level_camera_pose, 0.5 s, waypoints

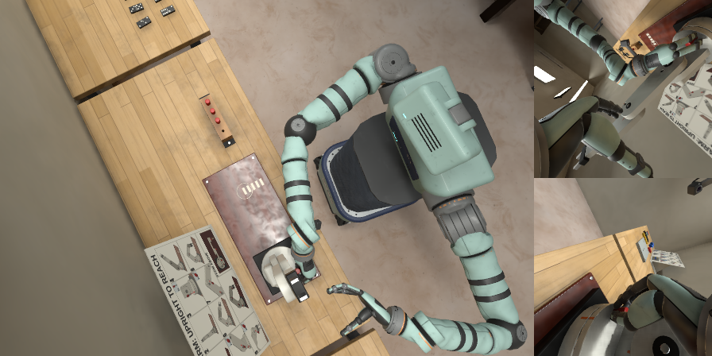R 100 1165 -109, -30 94 -16, 47 0 -88, 5, tips 13 30 104, 18 46 104, 3 51 106. L 170 930 -184, -96 0 -29, 29 1 -96, 81, tips 13 11 103, 18 -89 104, 3 -89 105. Base. Camera 2055, 0 99 14, 100 0 0
R525791223470594484547500412005t500500500i500500500m500500500 L542733204404500471529501404081t500500500i500500500m500500500 B500500500

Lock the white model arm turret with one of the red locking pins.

R525792223470594484547500412000t501518493i499491496m501490496
